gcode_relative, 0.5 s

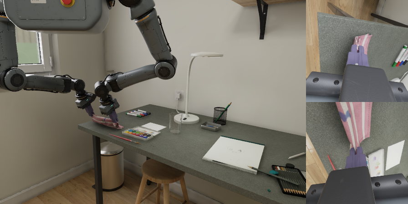R 315 -118 816, 35 -24 -91, 74 -52 42, 3. L 433 52 814, 34 -24 -91, 75 -52 42, 3. Base. Camera -836 -345 1199, 97 1 -23, 2 -100 1

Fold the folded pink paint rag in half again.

T1 G91 G1 X-25.0 Y16.4 Z-39.8 A-2.1 B-2.8 C-0.3 S23.6
T2 G91 G1 X-25.8 Y18.0 Z-39.6 A-1.9 B-2.9 C0.0 S23.9
